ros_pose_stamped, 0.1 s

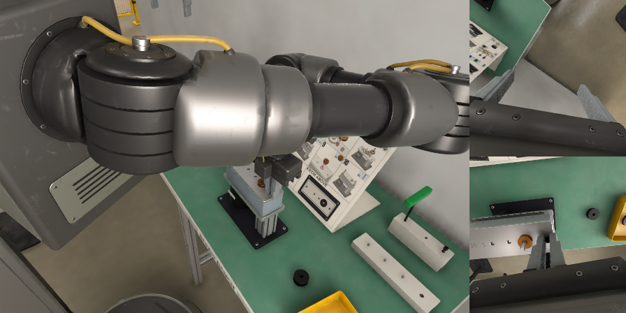R 360 -275 995, 1 -1 -100, -30 -96 1, 9. L 582 188 1256, 0 0 -100, 0 100 0, 110. Base. Camera -92 -473 1554, 61 41 -68, 55 -83 0
right_pose: {position: {x: 0.3603, y: -0.2748, z: 0.9954}, orientation: {x: 0.989, y: -0.149, z: 0.004, w: 0.006}}
right_gripper: {position: 0.0086}
left_pose: {position: {x: 0.5823, y: 0.1882, z: 1.2565}, orientation: {x: 0.000, y: -1.000, z: 0.000, w: 0.000}}
left_gripper: {position: 0.1100}
base: {forward: 0.0000, left: 0.0000, turn_left: 0.000}

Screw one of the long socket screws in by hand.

right_pose: {position: {x: 0.3605, y: -0.2749, z: 0.9953}, orientation: {x: 0.943, y: -0.333, z: 0.005, w: 0.008}}
right_gripper: {position: 0.0066}
left_pose: {position: {x: 0.5824, y: 0.1881, z: 1.2564}, orientation: {x: 0.000, y: -1.000, z: 0.000, w: 0.000}}
